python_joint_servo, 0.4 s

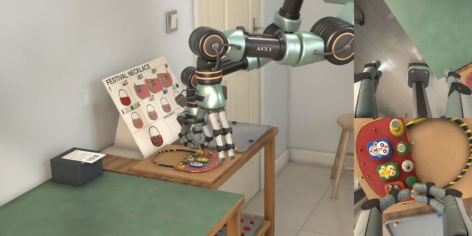R joints 2 17 75 17 -78 58, 416 -363 41, 0 0 -100, 46 -89 0, 4, tips 0 -12 130, 12 8 131, -12 10 131. L joints 41 -12 58 -9 -99 96, 615 135 243, 0 0 -100, 0 -100 0, 126, tips 0 75 145, 12 -74 147, -12 -74 147. Torso joints 945. Base. Camera 1195 1283 699, -38 -88 -29, -91 41 -4
right.servo_j([0.038, 0.295, 1.316, 0.299, -1.363, 1.018])
right.gripper.move(0.004)
right.move_thumb(0.000, -0.012, 0.130)
right.move_index(0.012, 0.008, 0.131)
right.move_middle(-0.012, 0.010, 0.131)
left.servo_j([0.712, -0.202, 1.018, -0.155, -1.737, 1.678])
left.gripper.move(0.126)
left.move_thumb(0.000, 0.075, 0.145)
left.move_index(0.012, -0.074, 0.147)
left.move_middle(-0.012, -0.074, 0.147)
torso.move(0.945)
base.move(0.000, 0.000, 0.000)

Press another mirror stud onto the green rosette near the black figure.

right.servo_j([0.065, 0.265, 1.277, 0.269, -1.344, 0.969])
right.gripper.move(0.000)
right.move_thumb(0.000, -0.010, 0.128)
right.move_index(0.012, 0.007, 0.130)
right.move_middle(-0.012, 0.007, 0.129)
left.servo_j([0.712, -0.201, 1.017, -0.154, -1.736, 1.678])
